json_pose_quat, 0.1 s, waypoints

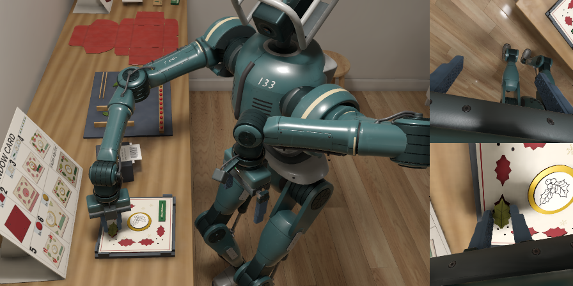R 543 -35 40, 0 0 -100, -97 25 0, 27. L 323 263 309, 0 0 -100, 0 -100 0, 110. Base. Camera 784 812 1084, -43 -63 -65, -84 53 4
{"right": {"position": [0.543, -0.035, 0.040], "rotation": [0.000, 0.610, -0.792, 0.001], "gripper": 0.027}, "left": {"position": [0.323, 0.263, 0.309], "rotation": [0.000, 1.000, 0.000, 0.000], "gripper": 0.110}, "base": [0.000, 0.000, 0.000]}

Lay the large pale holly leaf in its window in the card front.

{"right": {"position": [0.542, -0.036, 0.033], "gripper": 0.000}, "base": [0.000, 0.000, -0.001]}
